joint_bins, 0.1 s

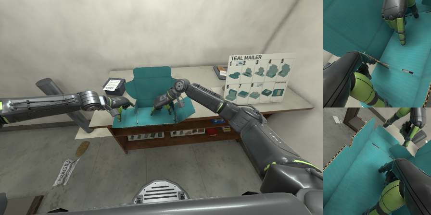R joints 62 25 -66 78 89 -67 -47, 506 -25 833, 1 1 -100, 2 100 1, 70, tips 15 -12 122, 15 102 125, 6 43 75, -10 41 66, -22 39 60. L joints 98 53 -118 110 62 -31 37, 497 164 869, 6 -5 -100, -80 60 -8, 71, tips 15 12 123, 15 -104 124, 6 -44 74, -10 -40 67, -21 -39 60. Torso joints 387. Base. Head -4 49. Camera 99 -4 1354, 66 -5 -75, -7 -100 0

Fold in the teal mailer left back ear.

128 128 128 128 128 128 128 147 128 128 128 128 128 128 128 128 128 128 128 128 128 128 128 123 125 133 131 115 120 145 190 128 128 128 128 128 128 128 128 128 128 128 128 128 128 128 128 128 128 128 128 128
